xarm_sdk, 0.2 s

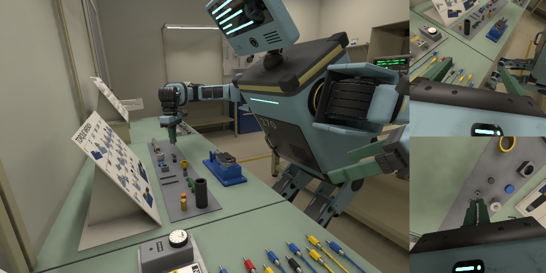R 475 -263 87, 0 -1 -100, 67 74 0, 6. L 274 405 195, 34 -75 -58, -91 -41 0, 110. Base. Camera 631 651 368, -31 -91 -28, -94 34 -6
right.set_servo_cartesian([475.2, -263.0, 86.6, -179.8, 0.3, 137.6])
right.set_gripper_position(49)
left.set_servo_cartesian([274.2, 405.3, 195.2, -179.6, -54.9, -66.3])
left.set_gripper_position(850)
base.move(0.0, 0.0, 0.0)

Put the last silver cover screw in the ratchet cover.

right.set_servo_cartesian([455.3, -237.1, 101.8, -179.7, 0.3, 137.6])
right.set_gripper_position(1)
left.set_servo_cartesian([274.1, 405.7, 195.0, -179.6, -54.9, -66.3])
